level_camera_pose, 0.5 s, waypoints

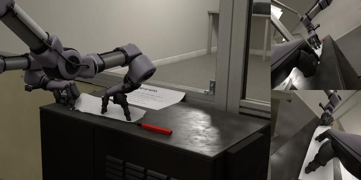R -65 498 1579, -1 99 12, -80 -8 60, 96, tips 15 -12 123, 26 102 126, 5 106 126, -11 40 66, -27 38 60. L -235 504 1681, 51 82 -26, -73 58 37, 0, tips 21 -44 80, 20 -48 125, 5 -43 74, -11 -40 66, -27 -38 60. Base. Camera 515, 0 25 97, 100 -1 0
R484625645499599512420492560096t500500500i500500500m500500500r500500500l500500500 L441626670551582474427558537000t500500500i500500500m500500500r500500500l500500500 B500500500

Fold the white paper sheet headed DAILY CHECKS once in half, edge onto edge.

R482626643502600509414497550096i500504498m500500499 Li500504499
